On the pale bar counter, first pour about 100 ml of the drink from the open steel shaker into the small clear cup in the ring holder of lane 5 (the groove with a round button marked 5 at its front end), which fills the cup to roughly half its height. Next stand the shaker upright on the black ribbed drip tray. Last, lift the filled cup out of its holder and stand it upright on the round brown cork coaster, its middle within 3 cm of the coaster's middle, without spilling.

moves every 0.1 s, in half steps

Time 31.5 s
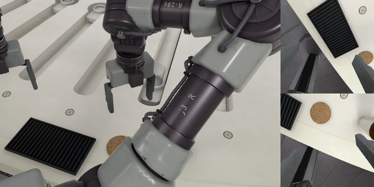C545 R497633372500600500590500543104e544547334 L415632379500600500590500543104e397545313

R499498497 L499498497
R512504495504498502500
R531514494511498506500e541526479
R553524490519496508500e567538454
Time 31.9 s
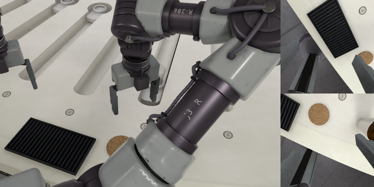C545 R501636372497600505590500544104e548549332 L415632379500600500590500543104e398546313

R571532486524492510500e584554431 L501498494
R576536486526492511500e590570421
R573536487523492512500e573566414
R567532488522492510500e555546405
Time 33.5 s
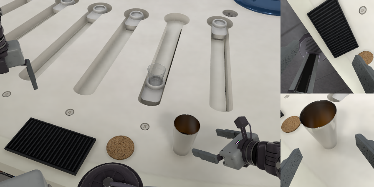C545 R556670366446557562575500566104e577600264 L415632379500600500590500543104e397546314

R495536502526492523500
R489534503524492519500
R490528502520492518500
R493520501515494515500
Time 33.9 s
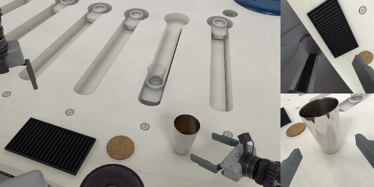C545 R555676367436540566572500570104e576615265 L415632379500600500590500543104e397546314

R496514500509496509500
R499506497504498505500
hold
R499496497
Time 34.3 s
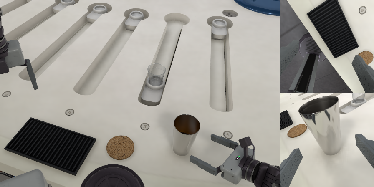C545 R554678367433534566570500571104e576619267 L415632379500600500590500543104e397546314

hold
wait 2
R498496495
hold
hold
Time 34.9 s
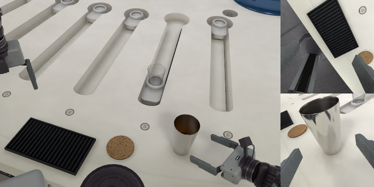C545 R554678367433534566570500571104e576618266 L415632379500600500590500543104e397546314

hold
hold
R484500512
R469504529
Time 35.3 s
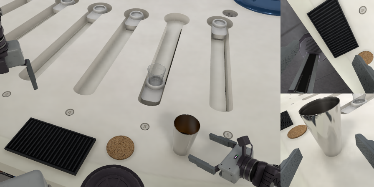C545 R553678368433534566570500571104e576619267 L415631379500600500590500543104e397546314

R456508545
R449510550
R449510550
R454508544
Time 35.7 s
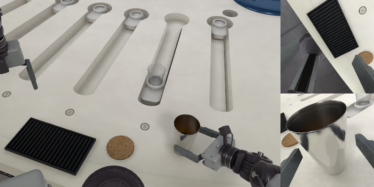C545 R543681379433534566570500571104e577624273 L415632379500600500590500543104e397546314

R464504533501502498500
R473504522
R484500509
hold
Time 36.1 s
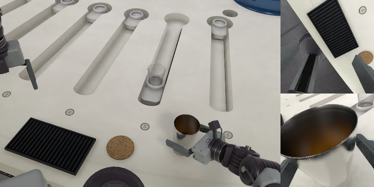C545 R537682384434534567571500571104e577627277 L415632379500600500590500543104e397546314

hold
R502498496500500500460
R500498496500500500460
R499498497500500500460
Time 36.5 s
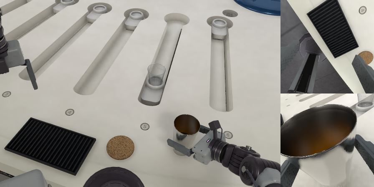C545 R537682384434534567571500571093e577627277 L415632379500600500590500543104e397546314

R499498497500500500460
R499498497500500500460
R499498497500500500460
R499498497500500500490
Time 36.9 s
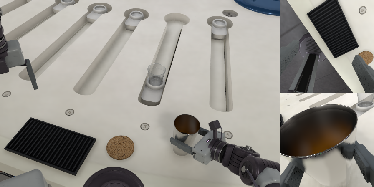C545 R538682384434534566571500571075e577627278 L415632379500600500590500543104e397546314

R499498497500500500490
R499498497500500500490
hold
hold
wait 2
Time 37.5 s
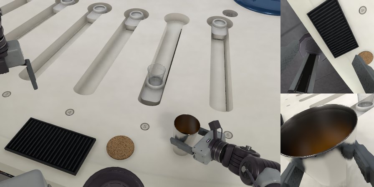C545 R538682384434534566571500571075e577627278 L415632379500600500590500543104e397546314

R499478497
R497456501
R486436518500502500500
R473430538502506501500e504496518
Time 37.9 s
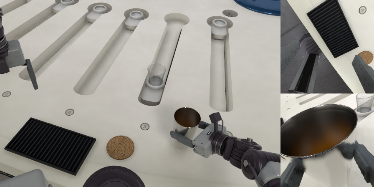C545 R536673387435535567572500570075e577624277 L416632379500600500590500543104e397546314

R458446566502508501500e503512545
R450472586502510501500
R445488595502512501500
R445494595500514500500
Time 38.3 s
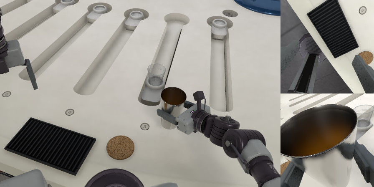C545 R526668406440534572577500564075e578627289 L415632379500600500590500543104e397546314

R446494593500514500500
R449494588501512498500e489502598
R460494567501510498500e487500579
R472494544e491490559
